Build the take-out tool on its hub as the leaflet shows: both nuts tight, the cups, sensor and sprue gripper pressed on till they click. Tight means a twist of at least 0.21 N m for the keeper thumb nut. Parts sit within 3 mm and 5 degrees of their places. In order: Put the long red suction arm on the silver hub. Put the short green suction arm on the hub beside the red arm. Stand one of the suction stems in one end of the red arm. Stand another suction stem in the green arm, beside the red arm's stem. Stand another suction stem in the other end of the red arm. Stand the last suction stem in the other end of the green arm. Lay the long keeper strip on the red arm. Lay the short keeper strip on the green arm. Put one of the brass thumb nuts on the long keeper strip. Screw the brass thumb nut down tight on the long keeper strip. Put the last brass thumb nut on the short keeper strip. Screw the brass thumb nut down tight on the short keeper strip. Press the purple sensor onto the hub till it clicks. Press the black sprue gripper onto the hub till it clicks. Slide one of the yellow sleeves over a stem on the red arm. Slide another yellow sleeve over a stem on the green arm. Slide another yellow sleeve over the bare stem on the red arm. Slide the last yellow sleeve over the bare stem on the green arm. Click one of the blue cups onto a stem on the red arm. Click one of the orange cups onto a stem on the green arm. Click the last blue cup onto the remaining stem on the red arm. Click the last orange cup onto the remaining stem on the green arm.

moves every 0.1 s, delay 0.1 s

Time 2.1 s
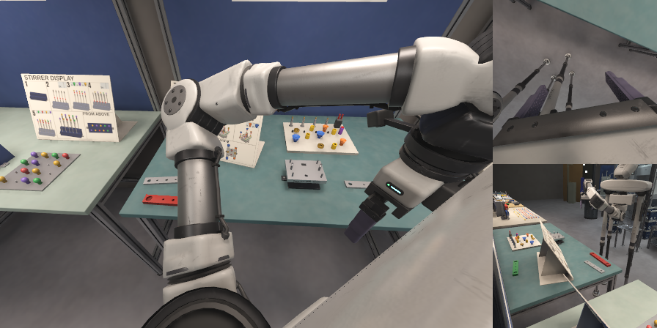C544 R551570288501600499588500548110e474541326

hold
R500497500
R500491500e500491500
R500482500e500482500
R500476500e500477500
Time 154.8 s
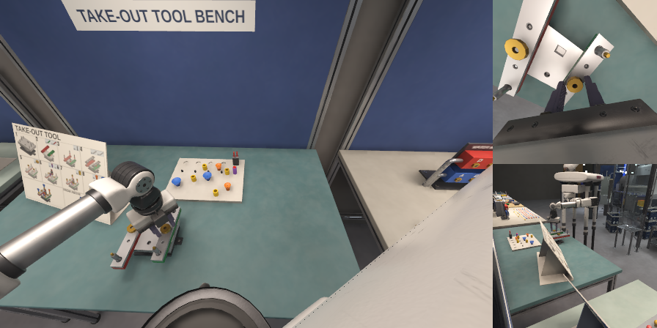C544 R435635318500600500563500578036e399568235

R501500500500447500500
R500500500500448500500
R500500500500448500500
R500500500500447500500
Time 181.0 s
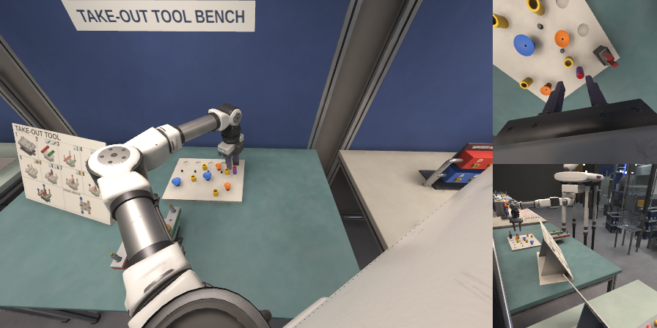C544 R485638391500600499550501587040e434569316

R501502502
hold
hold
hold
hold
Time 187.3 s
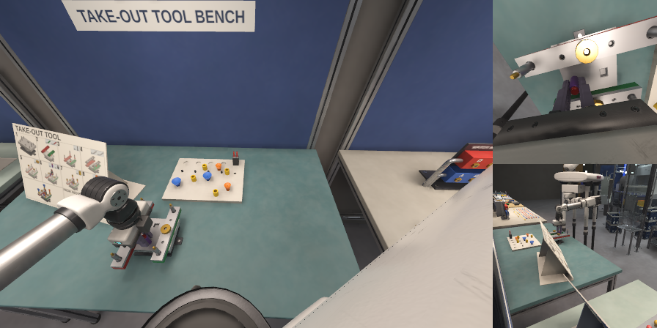C544 R422639311500600500507500600017e401566224

R500510500
R500508501499500500500
R500503501
R500498500
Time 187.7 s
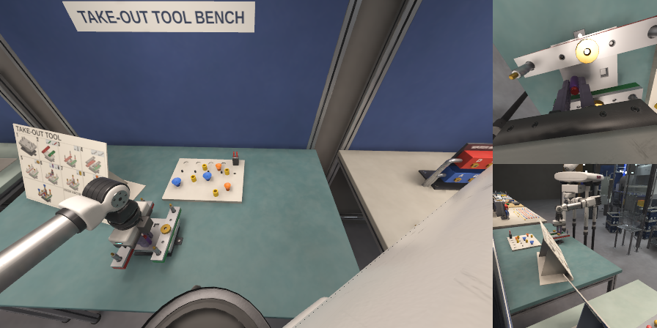C544 R422640312500600500507500600017e401566225

R500497500
hold
hold
R500500500500500500500
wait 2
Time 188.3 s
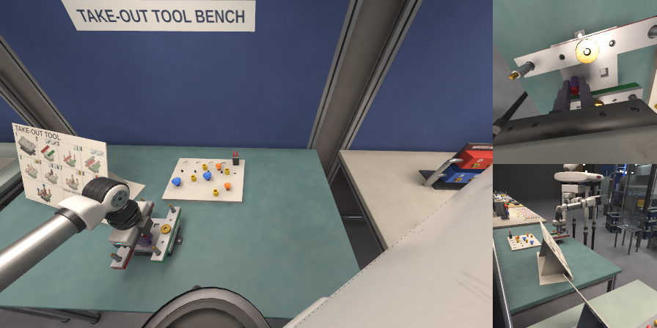C544 R422640311500600500507500600017e401566224

hold
R500500500500500500526
hold
hold
hold
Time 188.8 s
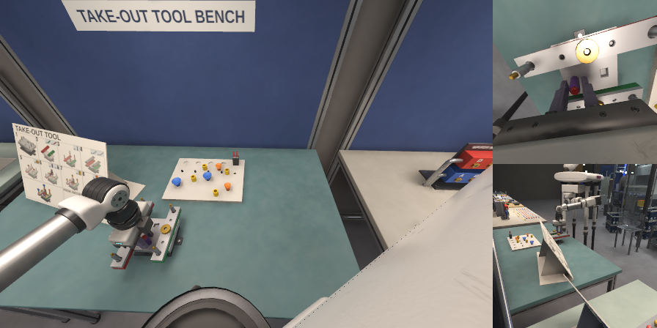C544 R422640311500600500507500600032e401566224

hold
hold
R500493500
R500477500
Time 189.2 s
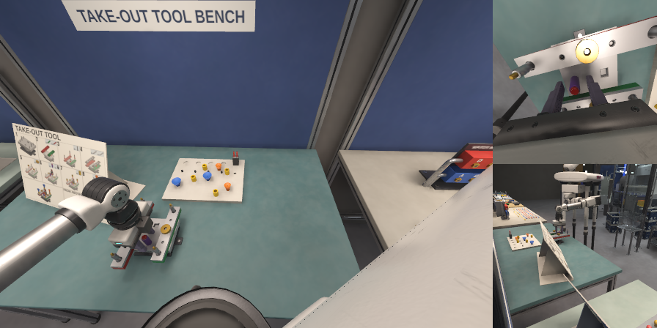C544 R422639311500600500507500600043e401566224

R503465506
R510463518
R518469531
R525479539
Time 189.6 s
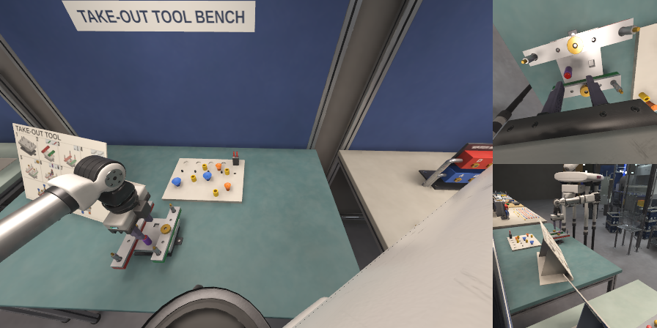C544 R425625317500600500507500600043e401560227

R528487543
R529493545
R529496545500499500500
R529499545
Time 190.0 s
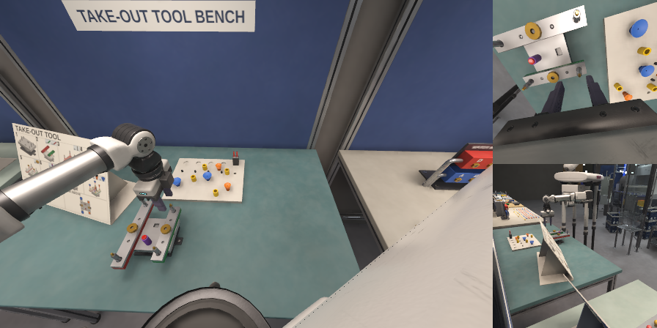C544 R438620335500600500506500600043e401555249

R529500546
R529502546
R529503545
R529504546
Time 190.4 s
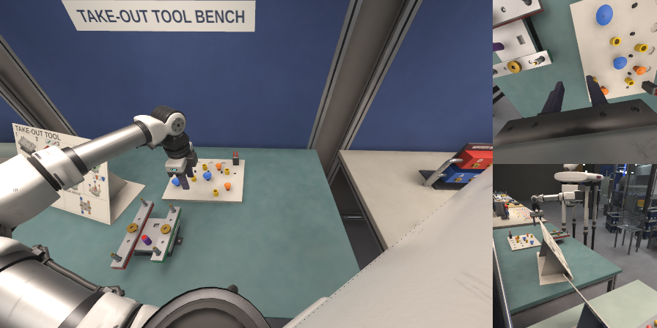C544 R451620355500600499506501600043e406555273

R529505546
R529506545
R529507545
R529507545
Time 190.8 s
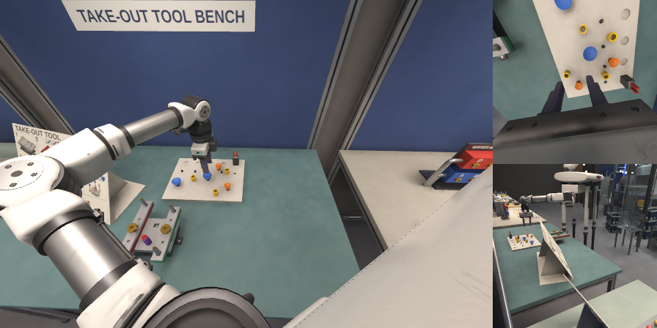C544 R464622374500600499506501600043e416557295

R528508545501499500500
R528510546
R527511545
R526511541
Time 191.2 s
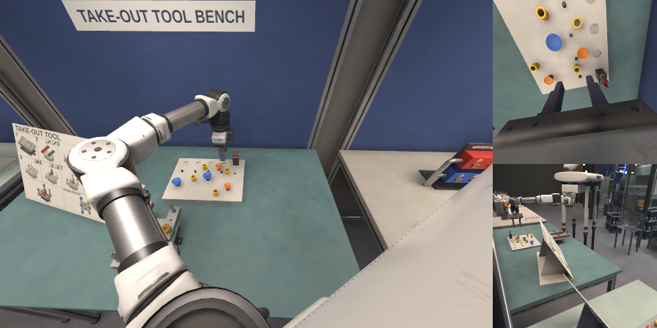C544 R477626394500600499505501600043e431562313

R522511535
R515510526
R508509515
R502505507
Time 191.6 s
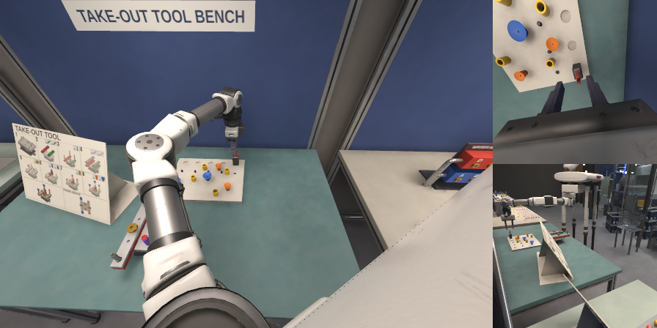C544 R486631407500600499505501600043e447567324

R500501502
hold
hold
R500512500501500500500
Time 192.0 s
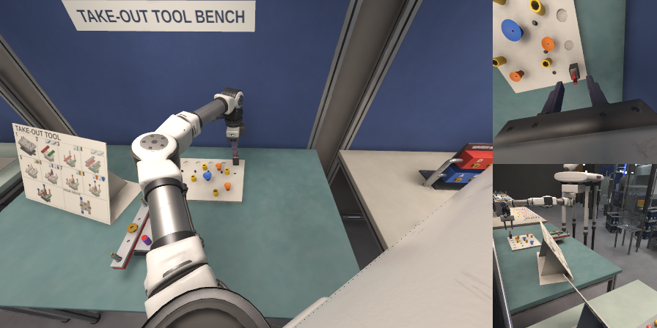C544 R486632408500600499505501600043e449568325

R500525500
R501532499
R501531499
R501525499
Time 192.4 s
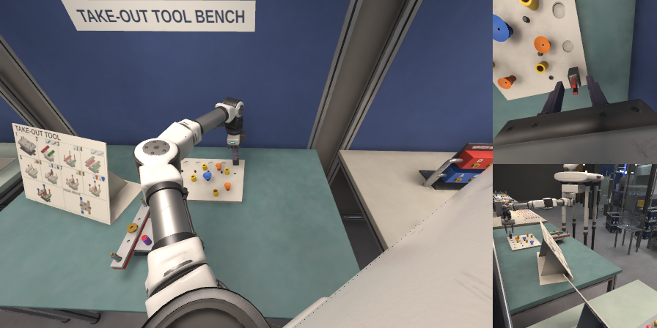C544 R487642408500600500505500600043e448572326

R500516500
R500508500
R500503500
hold
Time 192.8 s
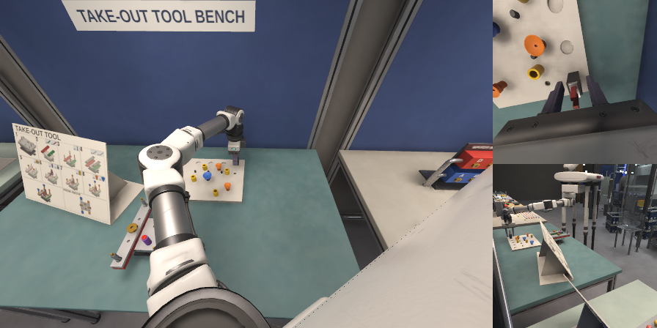C544 R487648408500600500505500600043e449576326

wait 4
R501499500
hold
hold
hold
R500501500500501500460
